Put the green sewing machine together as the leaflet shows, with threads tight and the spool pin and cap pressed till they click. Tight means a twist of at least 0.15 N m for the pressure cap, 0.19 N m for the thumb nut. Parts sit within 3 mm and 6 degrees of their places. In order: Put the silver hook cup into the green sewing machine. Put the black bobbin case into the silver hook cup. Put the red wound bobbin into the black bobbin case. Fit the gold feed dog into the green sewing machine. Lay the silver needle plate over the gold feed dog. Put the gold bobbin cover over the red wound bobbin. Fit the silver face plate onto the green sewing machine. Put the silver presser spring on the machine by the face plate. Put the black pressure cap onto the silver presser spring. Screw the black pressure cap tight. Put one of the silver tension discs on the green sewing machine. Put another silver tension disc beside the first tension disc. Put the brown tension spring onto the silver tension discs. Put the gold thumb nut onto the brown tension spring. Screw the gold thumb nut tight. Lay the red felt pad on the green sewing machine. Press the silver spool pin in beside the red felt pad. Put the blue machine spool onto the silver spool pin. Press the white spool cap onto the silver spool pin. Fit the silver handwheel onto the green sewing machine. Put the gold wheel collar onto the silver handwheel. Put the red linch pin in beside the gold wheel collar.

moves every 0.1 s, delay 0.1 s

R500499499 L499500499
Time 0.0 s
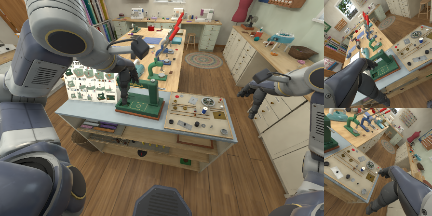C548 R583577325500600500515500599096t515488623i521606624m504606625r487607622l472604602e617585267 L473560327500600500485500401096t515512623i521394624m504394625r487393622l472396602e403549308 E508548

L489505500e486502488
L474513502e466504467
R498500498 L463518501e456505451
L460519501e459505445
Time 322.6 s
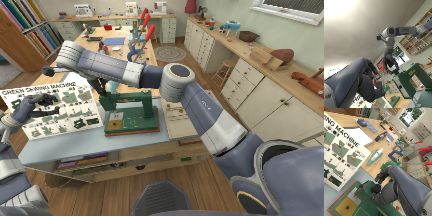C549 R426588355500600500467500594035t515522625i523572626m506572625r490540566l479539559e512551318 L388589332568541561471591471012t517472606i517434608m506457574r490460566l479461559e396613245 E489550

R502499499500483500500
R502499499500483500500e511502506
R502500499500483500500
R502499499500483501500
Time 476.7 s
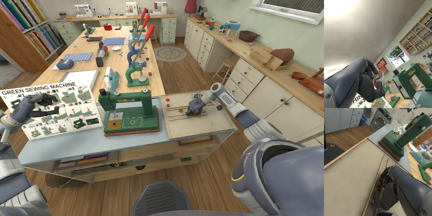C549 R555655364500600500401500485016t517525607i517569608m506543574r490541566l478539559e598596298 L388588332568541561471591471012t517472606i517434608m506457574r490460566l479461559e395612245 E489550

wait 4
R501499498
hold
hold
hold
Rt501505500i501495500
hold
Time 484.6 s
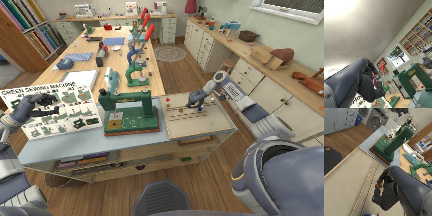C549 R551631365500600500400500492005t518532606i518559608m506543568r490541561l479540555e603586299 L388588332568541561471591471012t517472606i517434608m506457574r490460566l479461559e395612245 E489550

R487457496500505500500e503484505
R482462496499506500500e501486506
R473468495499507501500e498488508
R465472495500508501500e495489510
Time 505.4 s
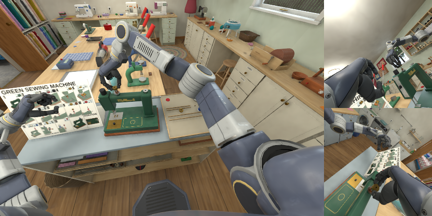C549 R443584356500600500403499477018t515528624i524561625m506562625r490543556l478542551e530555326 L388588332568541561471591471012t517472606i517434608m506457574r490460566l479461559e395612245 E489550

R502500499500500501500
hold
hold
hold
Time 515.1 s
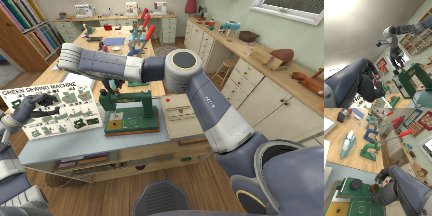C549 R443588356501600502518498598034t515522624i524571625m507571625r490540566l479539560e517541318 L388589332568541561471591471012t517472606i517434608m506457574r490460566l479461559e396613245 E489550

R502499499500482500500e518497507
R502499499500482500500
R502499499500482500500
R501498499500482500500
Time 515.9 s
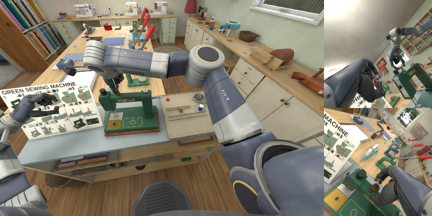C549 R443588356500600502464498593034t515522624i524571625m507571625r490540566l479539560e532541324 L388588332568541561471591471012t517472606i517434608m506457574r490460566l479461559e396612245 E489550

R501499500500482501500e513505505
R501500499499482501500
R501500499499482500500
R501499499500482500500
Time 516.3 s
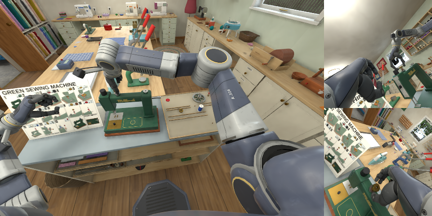C549 R443588356500600501440499580034t515522624i524571625m507571625r490540566l479539560e538544326 L388589332568541561471591471012t517472606i517434608m506457574r490460566l479461559e396613245 E489550

R502499500500483500500
R501498499500482500500
R501499499500482500500
R502499498500482500500e505508501
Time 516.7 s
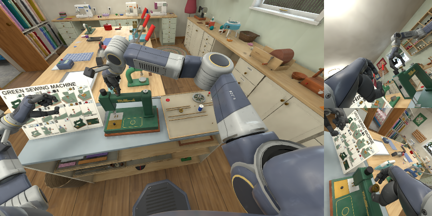C549 R443588356500600502420499561034t515522624i524571625m507571625r490540566l479539560e541548327 L388588332568541561471591471012t517472606i517434608m506457574r490460566l479461559e396613245 E489550

R502499499500482500500e503507501
R502499499500482500500
R502500498500482500500
R502501499500482500500
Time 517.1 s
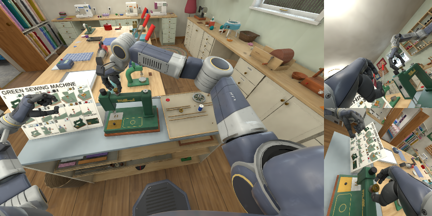C549 R443588356499600501407499537034t515522624i524571625m507571625r490540566l479539560e542552328 L388588332568541561471591471012t517472606i517434608m506457574r490460566l479461559e395612245 E489550

R501500499499482500500
R501499498500482500500
R501499498500482500500
R501499498500482500500
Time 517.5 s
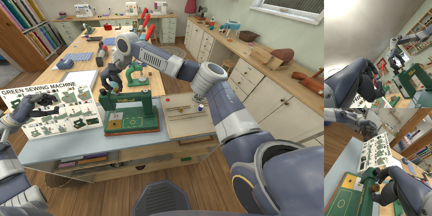C549 R443587356499600501400499510034t515522624i524571625m507571625r490540566l479539560e539556328 L388588332568541561471591471012t517472606i517434608m506457574r490460566l479461559e395612245 E489550

R502500499500482500500e486501498
R502500499500482500500
R502500499500483500500
R502500499500482499500
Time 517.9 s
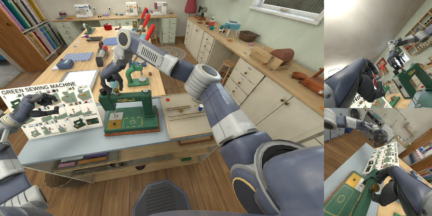C549 R443588356499600500401499486034t515522624i524571625m507571625r490540566l479539560e535556327 L388588332568541561471591471012t517472606i517434608m506457574r490460566l479461559e395612245 E489550

R502500499500483499500
R501499499500486500500
R501499498500490500500
R502499498500495500500
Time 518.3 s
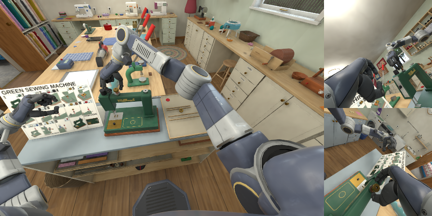C549 R443588356500600500407500463034t515522624i524571625m507571625r490540566l479539560e527555325 L388588332568541561471591471012t517472606i517434608m506457574r490460566l479461559e396612245 E489550

hold
hold
R502499499
Rt500504500i500497500m500496500
Rt500505500i500496500
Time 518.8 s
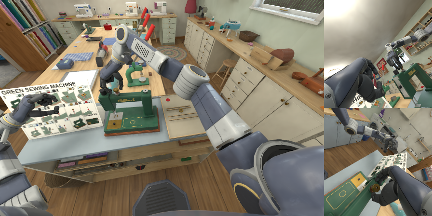C549 R443588356500600500408500461034t515522624i524571625m507571625r490540566l479539560e525555324 L388588332568541561471591471012t517472606i517434608m506457574r490460566l479461559e395612245 E489550

Ri500496500m500496500
Rt500504500i500496500m500495500
Rt500501500i500496500
Rt500499500i500496500m500495500
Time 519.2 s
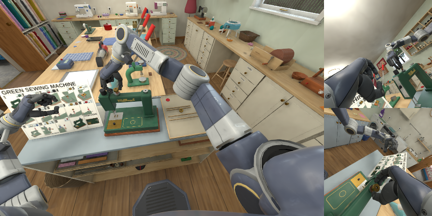C549 R443588356500600500408500461025t515526624i524567625m507566625r490540566l479539560e525555324 L388588332568541561471591471012t517472606i517434608m506457574r490460566l479461559e396612245 E489550

Ri500496500m500495500
Ri500496500m500495500
Ri500496500m500501500
Ri500495500
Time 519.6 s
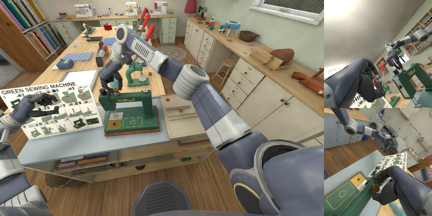C549 R443588356500600500408500461022t515525624i524562625m507562626r490540566l479539560e525555324 L388588332568541561471591471012t517472606i517434608m506457574r490460566l479461559e396612245 E489550

Rt500502500i499500500m500498500
Rt501510498i499496498m499493498r500500499l500500499
Rt501514496i498494497m499491497r500500497l500500497
Rt501515496i499492497m499492496
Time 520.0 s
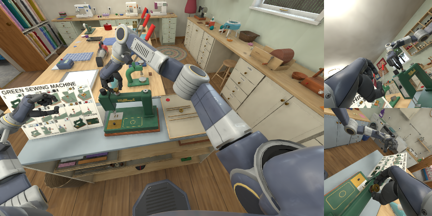C549 R443588356500600500408500461019t515527624i524561625m506561626r490540566l479539559e525555324 L388588332568541561471591471012t517472606i517434608m506457574r490460566l479461559e396613245 E489550

Rt501515496m500492497r500500497
Rm500492497r500500497l501501498
R502499499501503500500l501501498
R502499499501508500500r500500497l501501498
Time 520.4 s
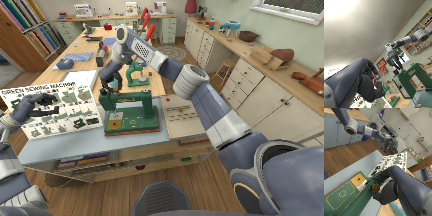C549 R443588356500600500408500462018t515528624i524560625m506561625r490540562l479540556e526555324 L388588332568541561471591471012t517472606i517434608m506457574r490460566l479461559e396612245 E489550

R503499499500513500500r500500497l500500498
R503499499500517500500t502516496m500491496l500500498e518500506
R502500499500518500500r500501497l500500498
R502500498500518501500t502518495i498491497m499490495l500500498
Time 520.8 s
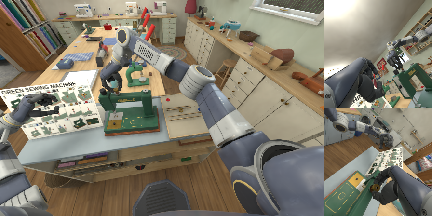C549 R443588356500600500402500478018t514528624i524560625m506561626r490540559l479540554e532556326 L388588332568541561471591471012t517472606i517434608m506457574r490460566l479461559e396613245 E489550

R502499498500518501500t502520494i498490497m499488495l500501498
R502499498500518500500t503521493r500501499
R502499499500518500500l500501499
R502499499500518500500i498490496r499501499e507491501
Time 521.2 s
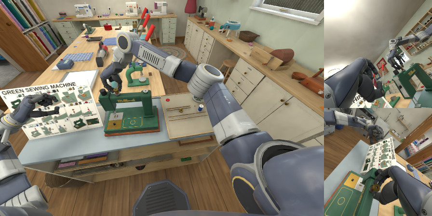C549 R443588356500600500400500509017t514528624i524560625m506561626r490542557l479541551e540556328 L388588332568541561471591471012t517472606i517434608m506457574r490460566l479461559e396613245 E489550

R502499499500518500500t503517495i498491497m499489495r499501499e506489500
R502499499500518500500t503515496i498492497m499490496
R502499499500518500500t502514497i498493498
R502499499500518500500t502516495i498491497m500490495
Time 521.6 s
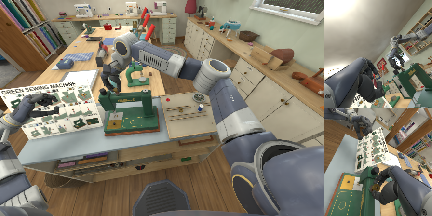C549 R443588356500600500407500535017t515528624i524560625m506561626r490542556l478542551e542551328 L388588332568541561471591471012t517472606i517434608m506457574r490460566l479461559e396612245 E489550

R503499499500518500500t502514496i499492497m500491496
R503499500500518500500
R502499499500518500500t502516495i498491497m500490495e495487497
R502499499500518500500t502519494i498490497m500489495
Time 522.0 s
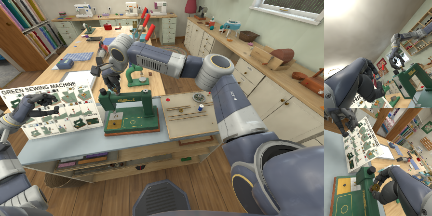C549 R443588356500600500418500557017t515528624i524560625m506561625r490543556l478542551e542548327 L388588332568541561471591471012t517472606i517434608m506457574r490460566l479461559e396612245 E489550

R502499499500518500500t502516495i498491497m500490496
R502499499500518500500t501514496i498492497m500491496
R501499499500518500500
R501499499500518500500
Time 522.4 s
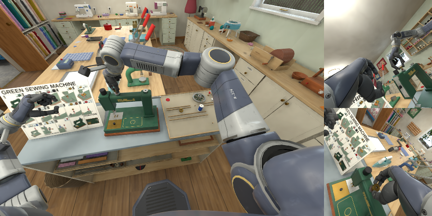C549 R443587356500600500436500577017t515528624i524560625m506561625r490543556l478542551e539543326 L388588332568541561471591471012t517472606i517434608m506457574r490460566l479461559e396612245 E489550

R502499498500518500500e485491495
R501499498500518500500
R501499498500518500500t502515496
R501499498500518500500i499493498
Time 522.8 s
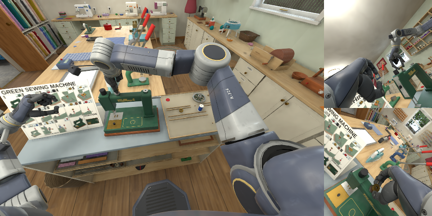C549 R443588356500600500463500593018t514528624i524560625m507561625r490543556l478542551e532539324 L388588332568541561471591471012t517472606i517434608m506457574r490460566l479461559e396612245 E489550

R501499499500518500500t502514496
R501499499500518500500t502517495i499492498m499490496
R501499499500518500500t503519494i498491497m499489495
R502499499500518499500t502517495i498492497m499490496e480498492
